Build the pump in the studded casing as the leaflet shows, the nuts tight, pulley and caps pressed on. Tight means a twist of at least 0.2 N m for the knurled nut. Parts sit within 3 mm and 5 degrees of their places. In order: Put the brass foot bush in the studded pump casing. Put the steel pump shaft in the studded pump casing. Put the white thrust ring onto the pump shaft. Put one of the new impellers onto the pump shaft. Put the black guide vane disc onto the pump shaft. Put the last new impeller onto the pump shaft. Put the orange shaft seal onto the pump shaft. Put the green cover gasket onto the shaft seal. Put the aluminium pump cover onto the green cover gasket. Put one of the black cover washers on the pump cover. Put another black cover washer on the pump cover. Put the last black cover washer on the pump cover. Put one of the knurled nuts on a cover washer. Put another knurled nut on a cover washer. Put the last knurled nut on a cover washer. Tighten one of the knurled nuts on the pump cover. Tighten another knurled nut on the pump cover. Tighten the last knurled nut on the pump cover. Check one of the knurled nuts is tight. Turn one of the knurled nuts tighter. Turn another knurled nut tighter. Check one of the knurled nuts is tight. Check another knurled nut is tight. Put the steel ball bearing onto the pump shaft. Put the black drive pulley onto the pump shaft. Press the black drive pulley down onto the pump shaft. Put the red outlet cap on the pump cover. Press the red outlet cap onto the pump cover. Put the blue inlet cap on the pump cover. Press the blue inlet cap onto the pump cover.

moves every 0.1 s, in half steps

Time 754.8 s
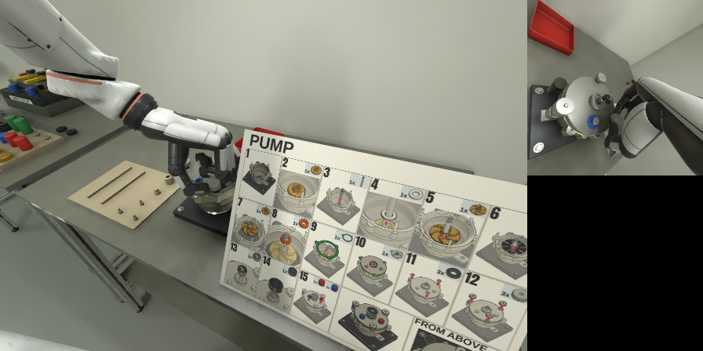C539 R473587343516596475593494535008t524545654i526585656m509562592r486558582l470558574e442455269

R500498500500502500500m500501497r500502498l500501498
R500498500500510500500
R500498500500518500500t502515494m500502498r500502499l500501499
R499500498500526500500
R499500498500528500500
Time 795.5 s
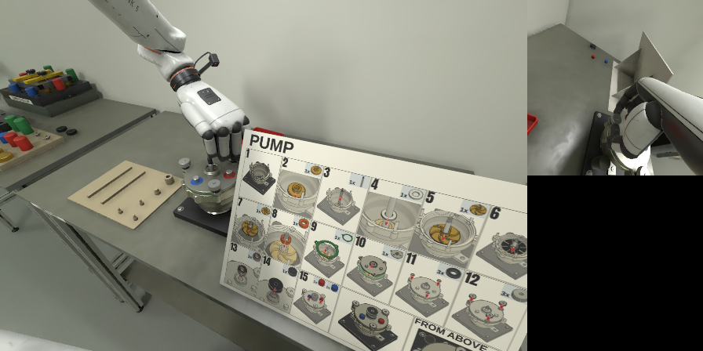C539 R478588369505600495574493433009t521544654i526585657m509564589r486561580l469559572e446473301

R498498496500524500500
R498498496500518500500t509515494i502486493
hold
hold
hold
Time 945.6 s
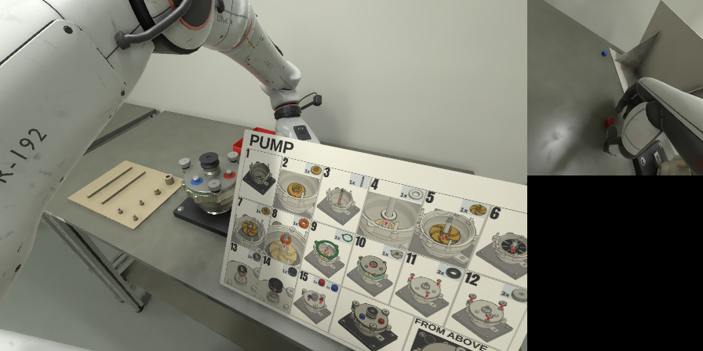C539 R520612367490599488543494410019t524538654i524595657m509562605r486557594l470556585e475502316

R496506506t500501500i500498500m499500500r499500500l501500500
R496510502
R497512499t500501499i500497499m500500497r500501497l500500498
R499512498t500499500i500499500m500500501r501500500l500499500
R500508500t500502500i500497499m500500499r500500499l500500499
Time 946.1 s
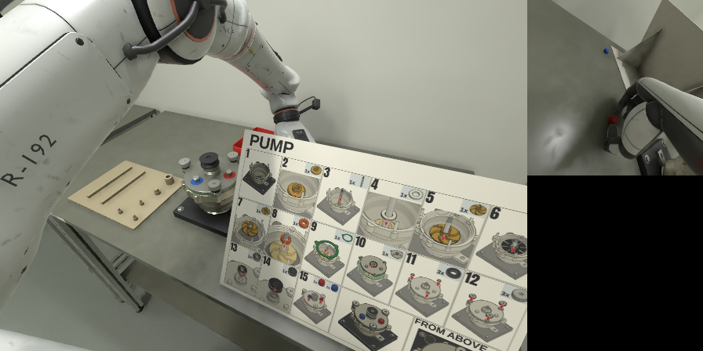C539 R520616367490599488543494410017t524539654i524593656m509562604r486557592l470555584e475504317

R500506500t500501501i500500501m500500502r500500502l500500501
R499502498t500502500i500498500m501500500r500500501
Ri500501500m500500501
R499498498m500500501
Ri500501500
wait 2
R499500498
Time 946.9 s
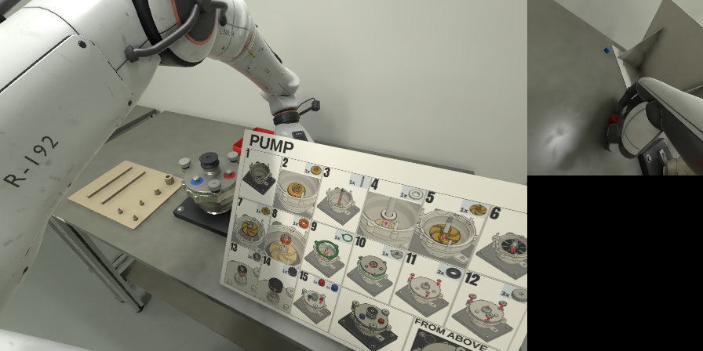C539 R520616367490599489543494410015t524541654i524593656m509562605r486557593l469556584e475505317

R499502498
hold
hold
R501498497t500502500i500497500
Rt500504500i500495500
hold
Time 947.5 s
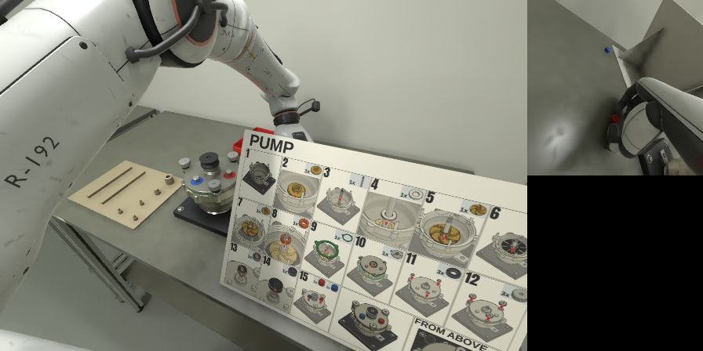C539 R520617367490599489543494410013t524543654i524591657m509562605r486557593l469556584e475505318

Rt500503501i500495500
Ri500495500
Rt500502500
Rt500503500i500498500
Rt500500499i500498499
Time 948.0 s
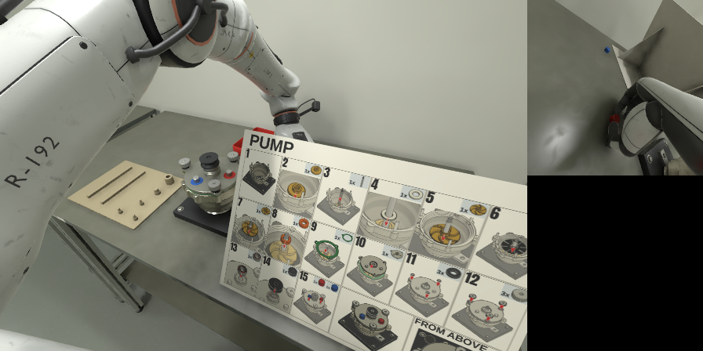C539 R520617367490599489543494410006t524546655i525586657m509562605r486557593l469556584e475505318

Rt501501499i501497498m500500496r500501497l501500497
Rm500499495r500500496l501501496
Rt500502499i500496499r500500496
Rm500500495r500500496l501501496
Rm500500496r500500496l500501497
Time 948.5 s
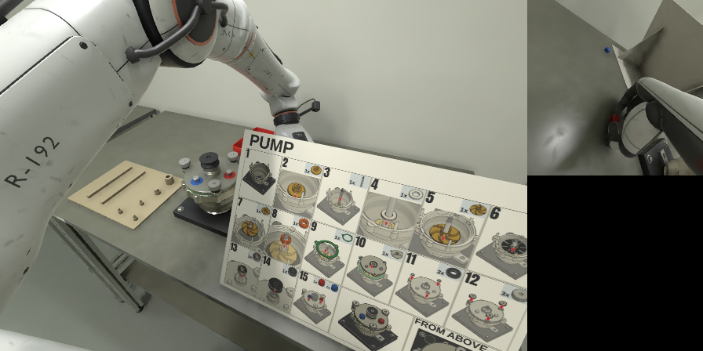C539 R520617367490599489543494410005t525546654i525584656m509561600r486557589l470557580e475505318

Rt500503499m500500496r500501496l500501497
Rm500501497l500501498
Rr499502498
hold
hold
R499496498
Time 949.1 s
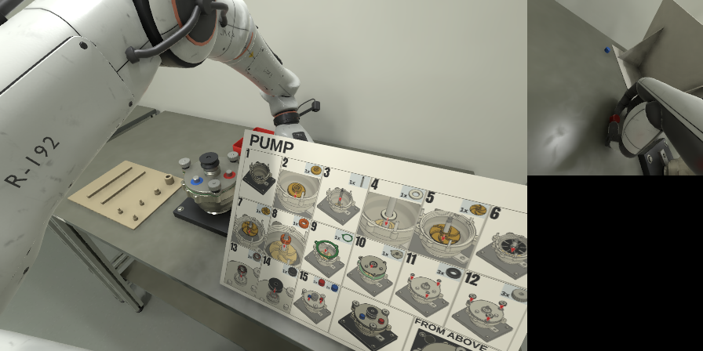C539 R520617367490599489543494410006t524546654i525584657m509562595r486559584l470558576e475505318

R499494498
R499492498
R499488498
R499484498
R499482498
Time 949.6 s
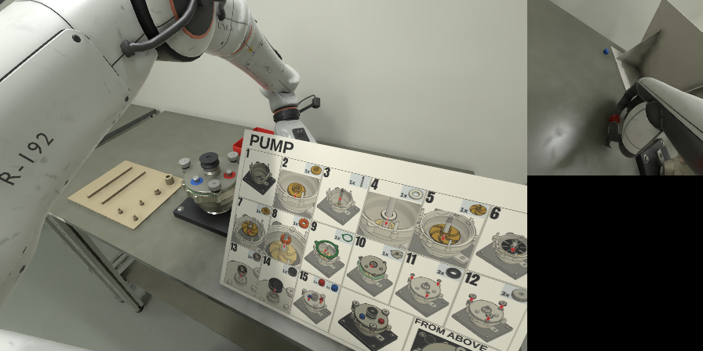C539 R520614368490599489543494410006t524546654i525584657m509562595r486559584l470558576e475504317

R500480496
R500480496
R499486498
R499494498
hold
hold
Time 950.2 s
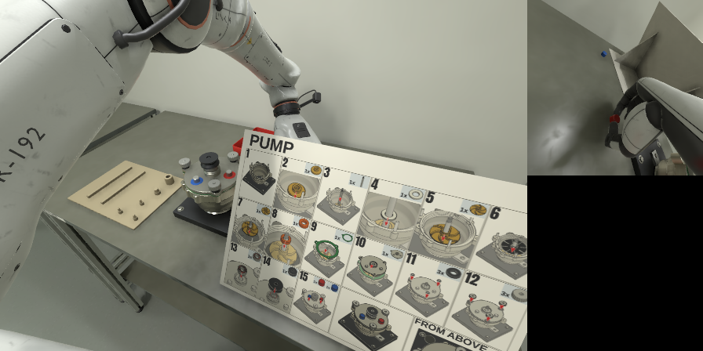C539 R520611367490599489543494410006t524546654i525584657m509562595r486559584l469558576e474502316

R496490500
R493480504
R490466507
R486458507500502500500
R483450506
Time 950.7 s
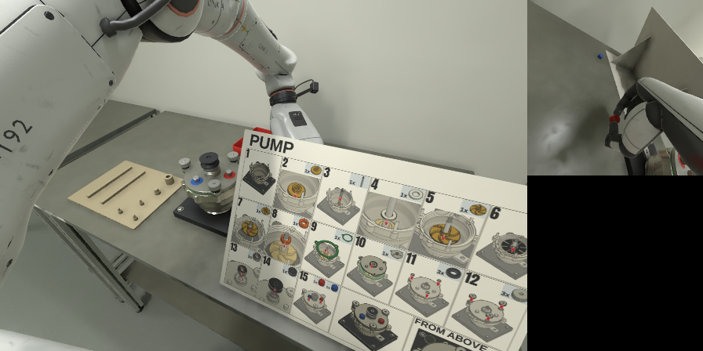C539 R517603369490599489542494410006t524546654i525584657m509562595r486559584l469558576e473499315

R479446504500502500500
R475448504
R472448503
R469450500
R468448499498502501500
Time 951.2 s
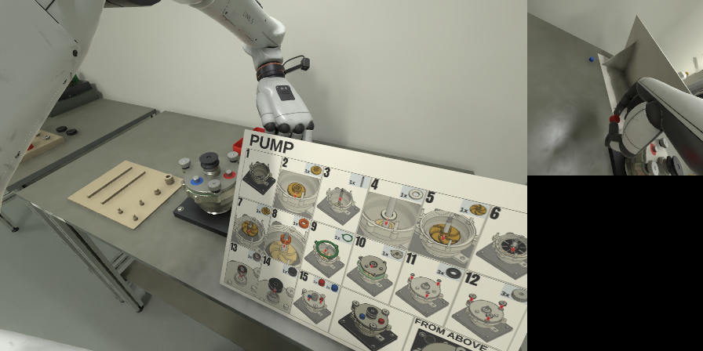C539 R510589370490599489542494409006t524546654i525584657m509562595r486559584l469558576e469492313

R462448497
R458448492
R453452488
R452458486
R452474486
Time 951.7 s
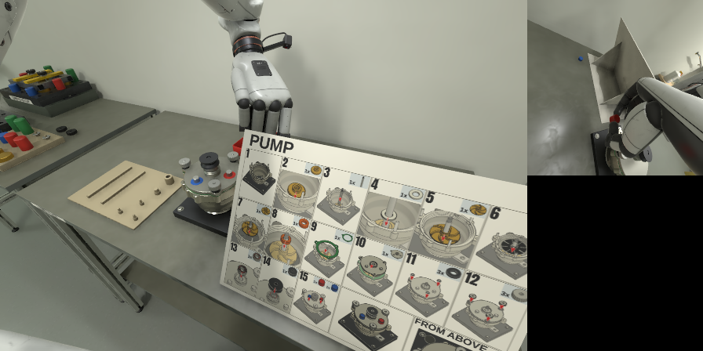C539 R498576368490599489541494409006t524546654i525584657m509562595r486559584l469558576e463483308

R454486481
R451492471
R450492463
R451494458
R456496462
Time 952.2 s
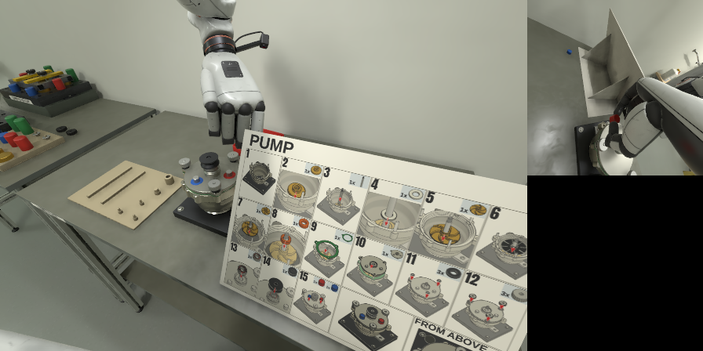C539 R484574360490599489541494409006t524546654i525584657m509562595r486559584l469558576e456475301

R461504468
R468512478
R477516487
R485516492
R490516494
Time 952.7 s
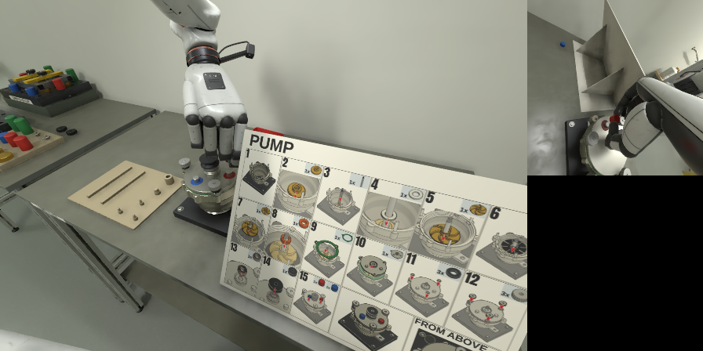C539 R477578356490599489541493409006t524546654i525584657m509562595r486559584l469558576e453472299

R493516495
R495514496500500500500
R499512498
R501512497
R501510497
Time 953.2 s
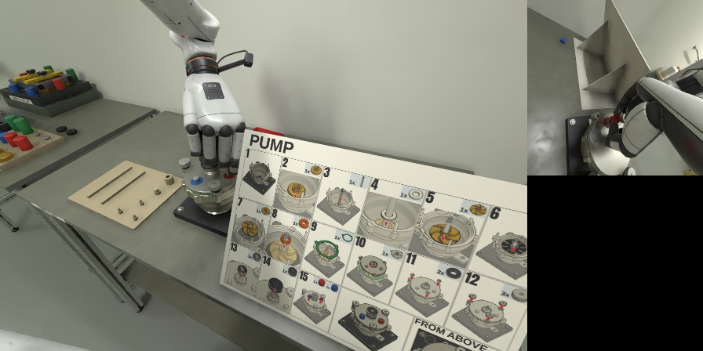C539 R476583356490599488541493409006t524546654i525584657m509562595r486559584l469558576e453473300

hold
hold
hold
R499500498
R498504496
hold
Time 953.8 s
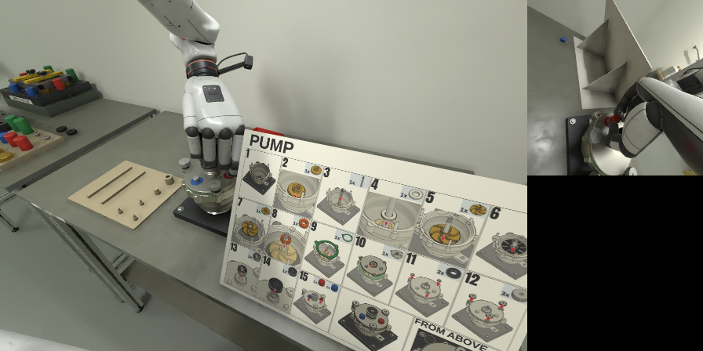C539 R476584355490599488541493409006t524546654i525584657m509562595r486559584l469558576e453473300

R500502496
R499502498
R499504498
R499504498
R501502497
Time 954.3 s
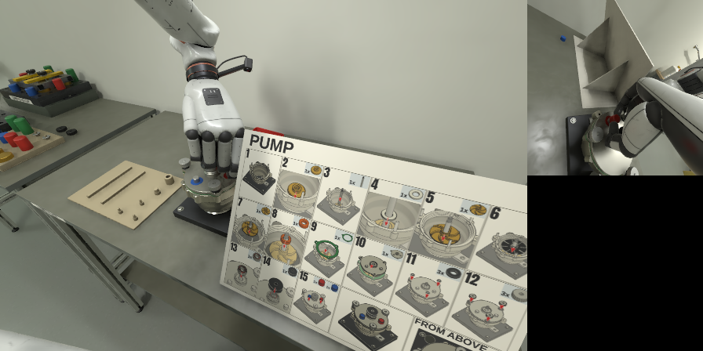C539 R476585355490599488541493409006t524546654i525584657m509562595r486559584l469558576e453473301

R501500497
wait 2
R501500497
hold
R501502497
R501502497
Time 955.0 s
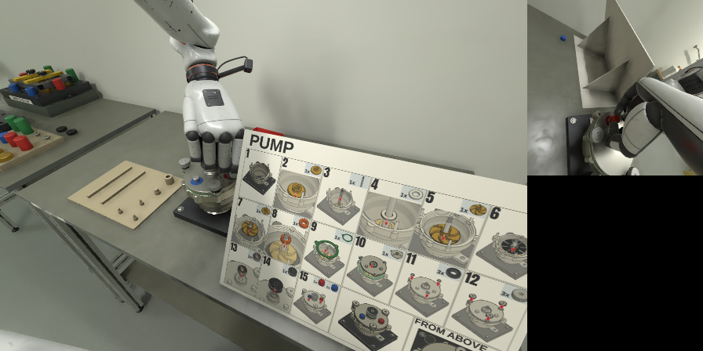C539 R476585355490599488541493409004t524547654i525583656m509562595r486559584l470558576e453474301

R501502497t500503500i500497499m500501499r500500499
hold
R501500497
hold
hold
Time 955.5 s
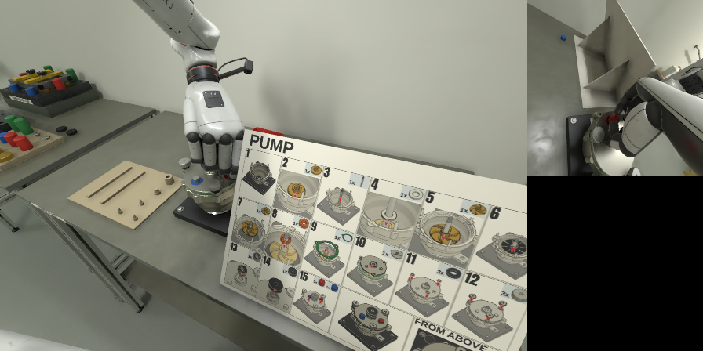C539 R476586355490599488541493409004t524548655i526582656m509563594r486559583l470558576e453474301

R501500497m500499501r500500501
Rt500502499
R501500497t500501500i500499500m500500501
Rt500499500i500501500m500501499r500500499
Rt500498500i500502500r500500499
Rt500497500i500503500
Rt500496500i499506500m500499502r500499502l500499502
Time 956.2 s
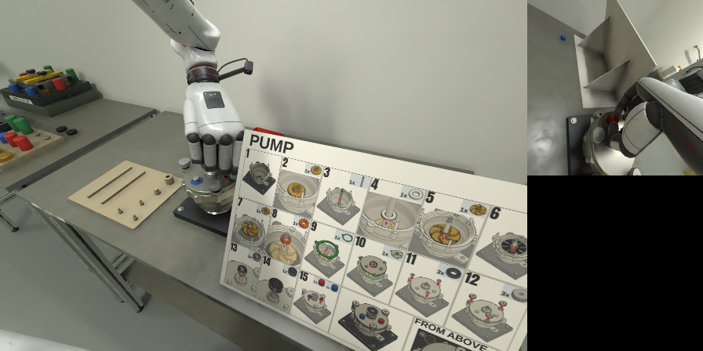C539 R476586355490599488541493409006t524546655i526584656m509563594r486559583l470558576e453474301

Rt500498500m500499506r500499506l500498504
Ri499504500m500499508r500499507l500498506
Rm500500508r500499507l500499505
Rm500500503l500500504
Rm500500503r500499503l500500502
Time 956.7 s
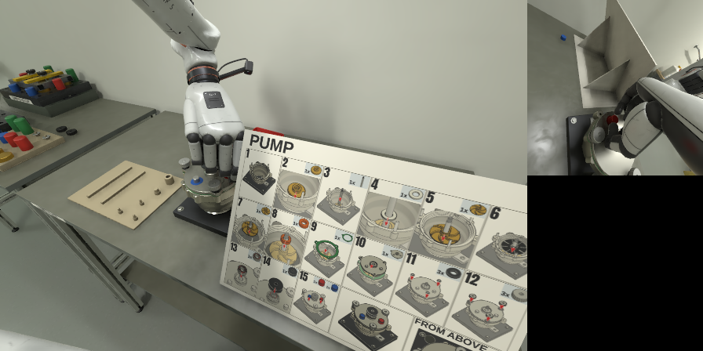C539 R476586355490599488541493409011t524544655i525590656m509562603r486557592l470556583e453474301

hold
Rm499500503r500500501
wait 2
R501494497
R501490497
R501486497
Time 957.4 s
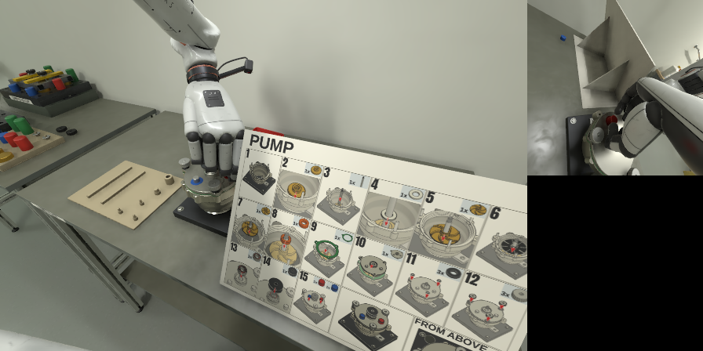C539 R476585355490599488541493409011t524544655i525590657m508562605r486557594l470556584e453473300

R500486500
R501488502t501503499i501498499m500500499r500500499
R501492502t501505498i501495498m500500496r500501496l500500497
Rt501507497i501493497m500500495r500500496l501500496
R501498497t500499500i499500500m500500501r500500501l500500501
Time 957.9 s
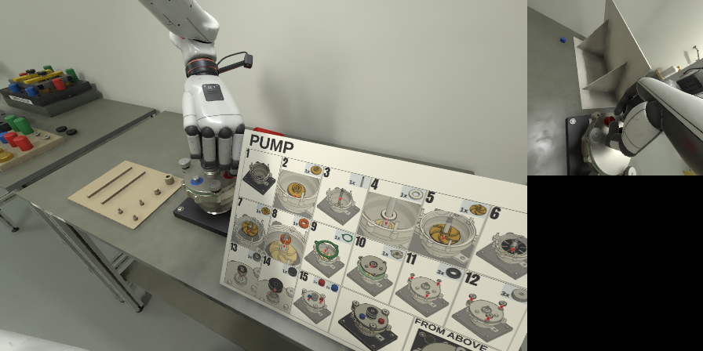C539 R476583356490599488541493409004t525548653i526586655m509562602r486558590l470556582e453473300

Rt499497502i499503502
Rt499500502i500498502
Rt500503501i500496501m500501502
Rt500505500r500500501
Rt500505500i500495500
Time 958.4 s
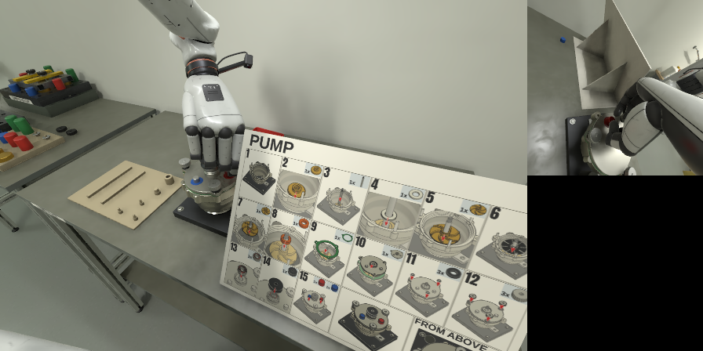C539 R476583356490599488541493409002t524550655i525585657m509562605r486557593l470556584e453473300

Ri501495500
Ri501494500
Rt500503500i501494500
Rt500503500i500494500
Rt500504500
